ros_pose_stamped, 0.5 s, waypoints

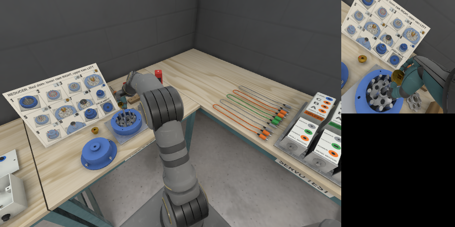R 589 -84 151, 0 24 -97, 100 -1 0, 19, tips 14 17 91, 14 60 91, 5 38 52. Base. Camera 0 104 670, 52 -47 -71, -67 -75 0
pose: {position: {x: 0.5895, y: -0.0840, z: 0.1515}, orientation: {x: -0.705, y: -0.698, z: -0.085, w: 0.087}}
gripper: {position: 0.0191}
thumb: {thumb_x: 0.0144, thumb_y: 0.0173, thumb_z: 0.0908}
index: {index_x: 0.0139, index_y: 0.0600, index_z: 0.0908}
middle: {middle_x: 0.0052, middle_y: 0.0379, middle_z: 0.0522}
base: {forward: 0.0000, left: 0.0000, turn_left: 0.000}

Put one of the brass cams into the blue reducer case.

pose: {position: {x: 0.5894, y: -0.0845, z: 0.0892}, orientation: {x: -0.709, y: -0.695, z: -0.081, w: 0.086}}
gripper: {position: 0.0045}
thumb: {thumb_x: 0.0154, thumb_y: 0.0276, thumb_z: 0.0877}
index: {index_x: 0.0155, index_y: 0.0491, index_z: 0.0866}
middle: {middle_x: 0.0052, middle_y: 0.0373, middle_z: 0.0530}
